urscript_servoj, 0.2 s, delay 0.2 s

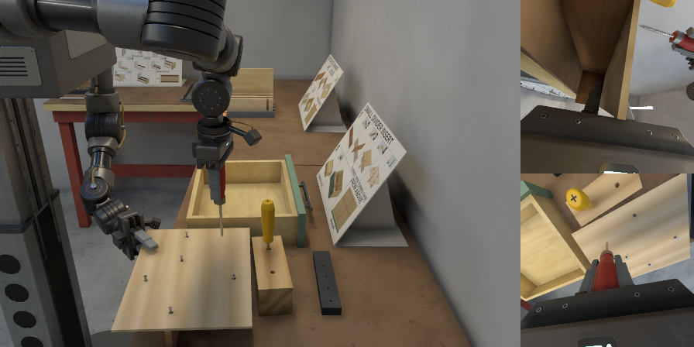R joints 90 26 -111 118 -70 -10 10, 428 -174 1047, 0 2 -100, -17 -98 -2, 27. L joints -3 -1 -80 63 37 24 -78, 272 -172 887, 68 -73 0, 0 0 100, 22. Torso joints 940. Base. Camera 530 -995 1469, -1 91 -42, 100 2 0
servoj([1.5639, 0.4530, -1.9423, 2.0524, -1.2156, -0.1790, 0.1683]) # right
rq_move(193) # right
servoj([-0.0606, -0.0226, -1.4021, 1.1026, 0.6393, 0.4113, -1.3571]) # left
rq_move(204) # left
set_torso([0.940])
set_base([0.000, 0.000, 0.0000])

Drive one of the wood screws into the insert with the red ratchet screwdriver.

servoj([1.5698, 0.2633, -1.9960, 2.2245, -1.2185, -0.2568, -0.2374]) # right
rq_move(255) # right
servoj([-0.0611, -0.0263, -1.3995, 1.0900, 0.6390, 0.4203, -1.3531]) # left
set_torso([0.942])
set_base([0.000, 0.000, -0.0001])
